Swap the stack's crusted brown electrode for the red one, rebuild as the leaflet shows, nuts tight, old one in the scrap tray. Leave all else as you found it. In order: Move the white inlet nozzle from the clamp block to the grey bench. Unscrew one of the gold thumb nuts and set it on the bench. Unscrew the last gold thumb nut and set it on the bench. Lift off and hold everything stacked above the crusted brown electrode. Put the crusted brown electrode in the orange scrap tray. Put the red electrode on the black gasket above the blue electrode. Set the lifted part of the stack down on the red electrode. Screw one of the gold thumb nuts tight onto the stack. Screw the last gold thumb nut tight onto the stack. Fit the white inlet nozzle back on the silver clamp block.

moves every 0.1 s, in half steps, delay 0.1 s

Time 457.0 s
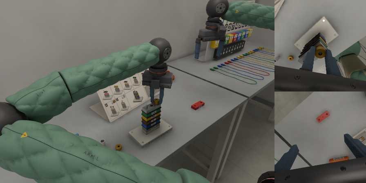C530 R584573455500600500404500473110e706545439 L518602402500600500597500476024e427561316

L502498500500392500500e506482501
L502498500500392500500
L502498500500390500500e506482501
L502498500500390500500
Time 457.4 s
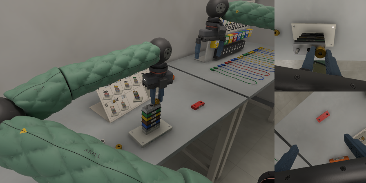C530 R584573455500600500404500473110e706545439 L518602402500600500586500551024e428557315

L502498500500388500500e508480501
L500498500500390500500
L500498500500390500500e508480499
L500498500500388500500
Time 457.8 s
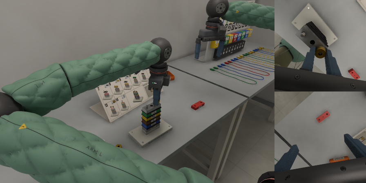C530 R584573455500600500404500473110e706545439 L518602402500600500520500598024e429553313

L500498500500392500500e508478501
L500498500500390500500
L500498498500390502500e510476501
L500498498500390502500
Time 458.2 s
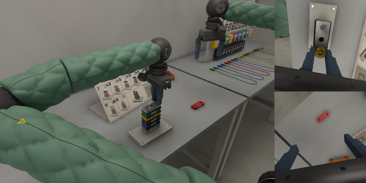C530 R584573455500600500404500473110e706545439 L518602402500600500441500581024e430548311

L502498498500392500500e510476501
L502498498500392500500
L502498498500390500500e514472502
L502498498500388500500
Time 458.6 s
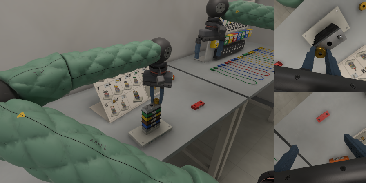C530 R584573455500600500404500473110e706545439 L518602402500600500400500502024e433541309

L502498498500390500500e516470500
L502498498500392500500
L502498498500394500500e518468502
L502498498500390500500
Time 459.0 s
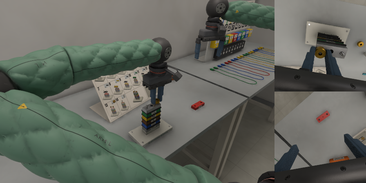C530 R584573455500600500404500473110e706545439 L518602402500600500424500435024e435537307

L502498498500390500500e520466501
L502498498500392500500
L502498500500392500500e524460501
L502498500500392500500
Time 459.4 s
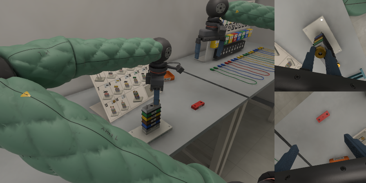C530 R584573455500600500404500473110e706545439 L518602402500600500496500400024e439529305

L502498500500392500500e530456500
L502498500500404500500
L502498500500442500500
L502498500500480500500
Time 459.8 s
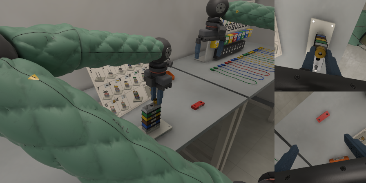C530 R584573454500600500404500473110e706545439 L518602402500600500565500424024e444520302

hold
hold
L502498500500500502510
hold
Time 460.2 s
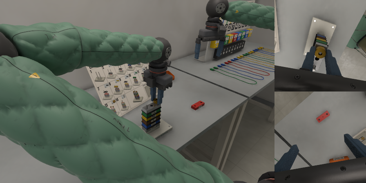C530 R584573455500600500404500473110e706545439 L518602402500600500568500426024e445520302

L502498500500502500500
Le504496512
L504494497500512500500
L504494497500550500500
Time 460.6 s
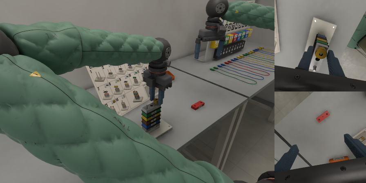C530 R584573455500600500404500473110e706545439 L518602402500600500567500425034e445519302

L504498497500590500500e477538523
L502500498500606500500
L502498500500608500500e479538523
L502496500500608500500
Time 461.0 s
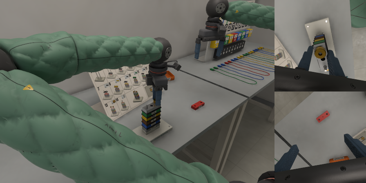C530 R584573455500600500404500473110e706545439 L518602402500600500508500400034e441526304

L504496497500610500500e481538523
L504498497500608500500
L502498498500608500500e487532522
L502498498500610500500
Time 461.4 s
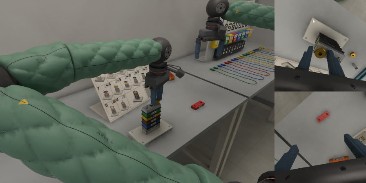C530 R584573455500600500404500473110e706545439 L518602402500600500432500427034e436534306

L502496500500608500500e489528520
L502498500500610500500
L504498497500608500500e492526519
L504498497500608502500
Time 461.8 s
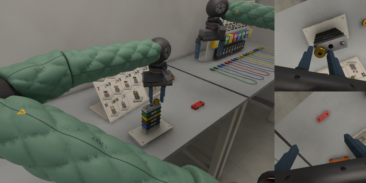C530 R584573455500600500404500473110e706545439 L518602402500600500400500501034e433541309

L504496497500606500500e492524519
L502496498500608500500
L502496498500610500500e494522517
L504498499500610500500
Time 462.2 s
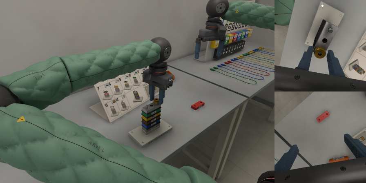C530 R584573455500600500404500473110e706545439 L518602402500600500441500581034e431547311

L504498499500608500500e494522519
L502498498500608500500
L502496498500610500500e496520515
L502498498500610500500
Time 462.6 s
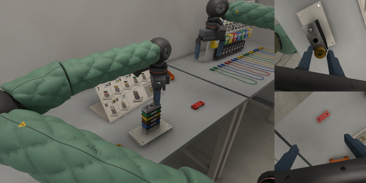C530 R584573455500600500404500473110e706545439 L518602402500600500509500600034e429551312

L504498499502606500500e496522517
L504496499502608500500
L502496498500608502500e498516516
L502498498500608502500
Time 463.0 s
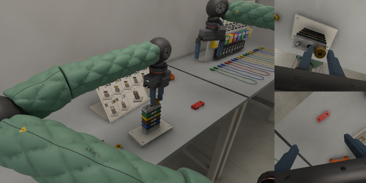C530 R584573455500600500404500473110e706545439 L518602402500600500579500562034e428556314

L504496499500610500500e498518516
L502498500500610500500
L502498498500598500500e498516512
L504498497500558500500
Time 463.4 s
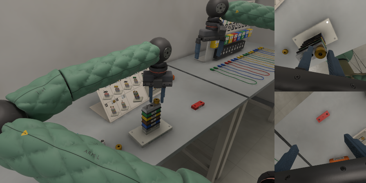C530 R584573455500600500404500473110e706545439 L518602402500600500599500485034e427559316

L504496497
hold
L502496498500500500466
hold
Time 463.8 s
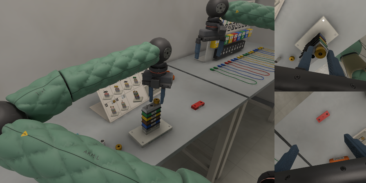C530 R584573455500600500404500473110e706545439 L518602402500600500595500468034e427560316

hold
hold
L502498500500488500500
L502498500500450500500
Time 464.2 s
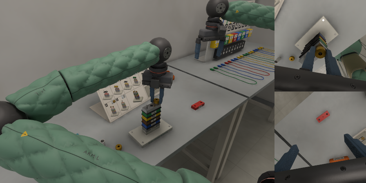C530 R584573455500600500404500473110e706545439 L518602402500600500595500469024e427560316

L502496500500412500500e506486503
L502496500500394500500
L502496500500390500500e506482501
L502496500500390500500
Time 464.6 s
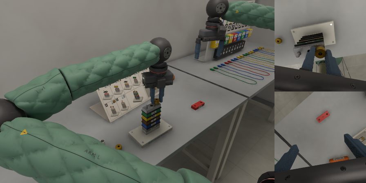C530 R584573455500600500404500473110e706545439 L518602402500600500594500533024e428558315

L502496500500390500500e506480499
L502496500500390500500
L500496500500390500500e508480501
L500496500500390500500
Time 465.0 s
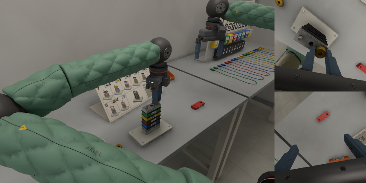C530 R584573455500600500404500473110e706545439 L518602402500600500530500595024e429553313

L500496500500390502500e508478501
L500496500500392502500
L500496500500390500500e510476499
L500496498500390500500
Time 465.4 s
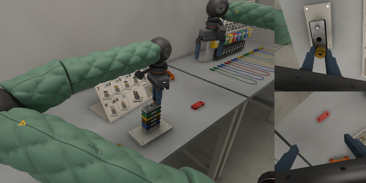C530 R584573455500600500404500473110e706545439 L518602402500600500459500591024e430550312

L500494498500390502500e512474500
L502494498500392502500
L502494498500392500500e514472502
L502494498500390500500
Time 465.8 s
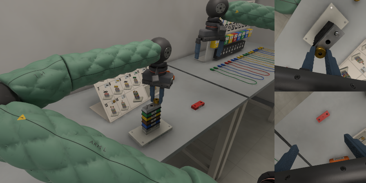C530 R584573455500600500404500473110e706545439 L518602402500600500402500522024e432543309

L502494498500392500500e514470502
L502494498498392500500
L502494498500392500500e518468502
L502494498500392500500
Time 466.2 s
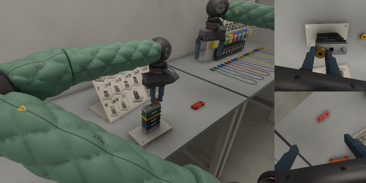C530 R584573455500600500404500473110e706544439 L518602402500600500412500452024e434538308

L502494498500390500500e520466499
L502494498500392500500
L502494498500390500500e522462499
L502494500500392500500
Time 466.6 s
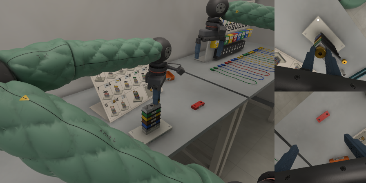C530 R584573455500600500404500473110e706545439 L518601402500600500475500403024e438531305

L502494500500390500500e528456500
L502494500500390500500
L502494500500404502500e531458502
L502494500500442502500
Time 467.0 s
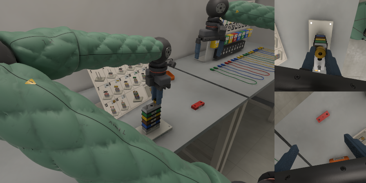C530 R584573454500600500404500473110e706545439 L518601402500600500554500416024e443522303

hold
hold
L502494500
L504482499e493508511
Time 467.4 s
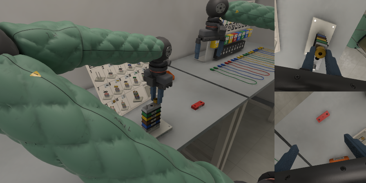C530 R584573455500600500404500473110e706545439 L518601402500600500567500426024e445519302

L500468498500502500500e485520510
L479466493500504500500e466548499
L454472486e448580489
L427482480500504500500e435610479
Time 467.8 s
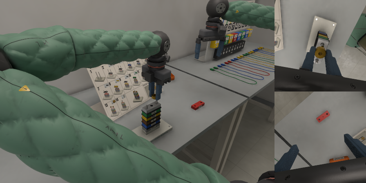C530 R584573455500600500404500473110e706545439 L515596401500600500566500425024e441524301

L408492476e432628473
L402502475e445618465
L404510475e464588456
L408520476500504502500e473576453
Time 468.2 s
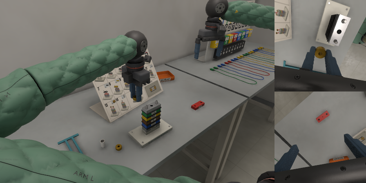C530 R583573455500600500404500473110e706545439 L494595396501600500565500424024e427550292

L414536477e480568456
L427558482e483566462
L442574486498502502500e486560472
L458588489498504502500e489552481
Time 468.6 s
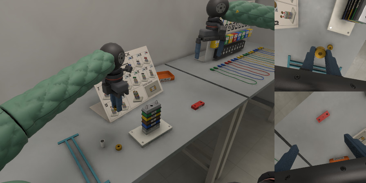C530 R584573454500600500404500473110e707545439 L476606392500600500564500423024e422567280

L477592493500504500500e492542487
L491596495e493536495
L499592496502502500500e496528499
L502578498e497524504
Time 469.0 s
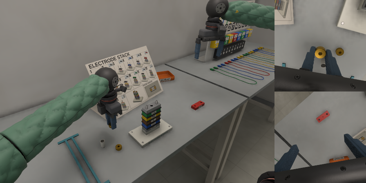C530 R584573455500600500404500473110e707545439 L471627391500600500562499422024e420578276

L502558498500502500500e497520510
L502536498500502500500e497514508
L502518500e497512508
L504506499
